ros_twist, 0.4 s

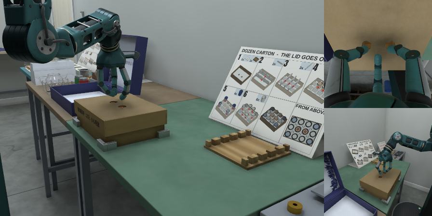R 361 123 127, 2 1 -100, -69 -72 -2, 30, tips 0 -35 152, 30 17 153, 0 0 145. Base. Camera -221 -672 363, 69 67 -28, 70 -71 0

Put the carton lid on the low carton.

twist: {linear: {x: -0.002, y: -0.002, z: 0.025}, angular: {x: 0.00, y: 0.00, z: 0.00}}
gripper: {position: 0.058}
thumb: {thumb_x: 0.000, thumb_y: -0.013, thumb_z: 0.000}
index: {index_x: 0.013, index_y: 0.008, index_z: 0.000}
middle: {middle_x: -0.077, middle_y: 0.044, middle_z: 0.017}
cmd_vel: {linear: {x: 0.000, y: 0.000}, angular: {z: 0.000}}
